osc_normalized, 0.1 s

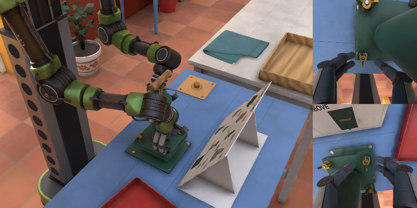R 536 -55 877, 0 0 -100, -5 -100 0, 48, tips 0 -33 146, 12 32 147, -12 32 147. L 421 54 876, 0 -5 -100, -2 -100 5, 44, tips 0 31 145, 12 -31 146, -12 -31 146. Base. Camera 953 -737 1737, -43 64 -64, 84 55 -1

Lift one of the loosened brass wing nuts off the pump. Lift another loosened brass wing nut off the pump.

[0.001, -0.005, -0.018, 0.000, 0.000, 0.000, 0.47, 0.000, -0.003, -0.006, 0.000, 0.017, -0.006, 0.000, 0.017, -0.006, 0.002, 0.004, -0.019, 0.000, 0.000, 0.000, 0.45, 0.000, -0.079, -0.018, 0.000, 0.059, -0.012, 0.000, 0.059, -0.012, 0.000, 0.000, 0.000]
